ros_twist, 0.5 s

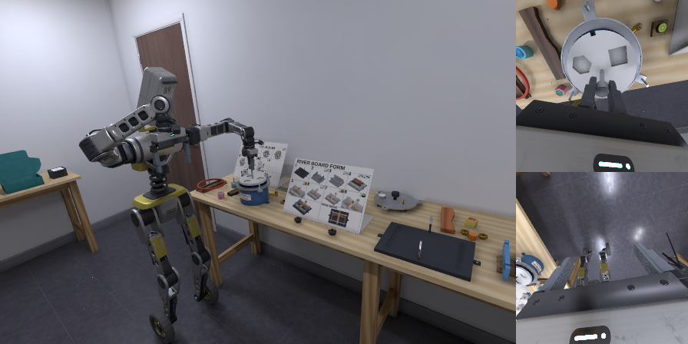R 499 -199 437, 0 0 -100, 0 -100 0, 110. L 312 412 208, 0 0 -100, 90 -44 0, 21. Base. Camera 1325 -703 699, -62 71 -33, 77 63 -9

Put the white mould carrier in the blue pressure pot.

right_twist: {linear: {x: 0.000, y: 0.000, z: 0.000}, angular: {x: 0.00, y: 0.00, z: 0.00}}
right_gripper: {position: 0.110}
left_twist: {linear: {x: 0.001, y: -0.001, z: -0.054}, angular: {x: 0.00, y: 0.00, z: 0.00}}
left_gripper: {position: 0.000}
cmd_vel: {linear: {x: 0.000, y: 0.000}, angular: {z: 0.000}}
